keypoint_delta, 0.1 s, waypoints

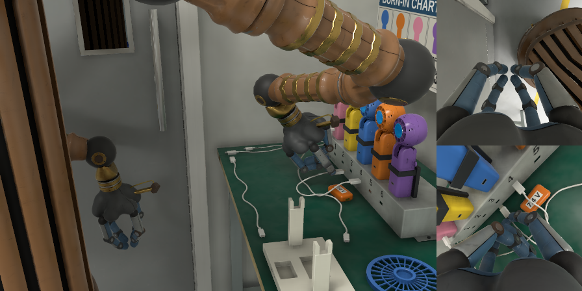R 282 535 1118, 58 81 7, -80 59 -10, 0, tips 0 35 114, 10 1 178, 0 -7 139, -9 1 177. L -276 716 1074, 13 99 9, 82 -6 -57, 16, tips 0 18 179, 18 0 178, 0 -18 179, -17 0 178. Base. Camera 1386, -1 38 93, 100 4 0

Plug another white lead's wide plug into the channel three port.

R504500499503498504496503503t500499506i488499493m500494490r511501493 L501500500496500502503500497t500500500i500500500m500500500r500500500 B500500500
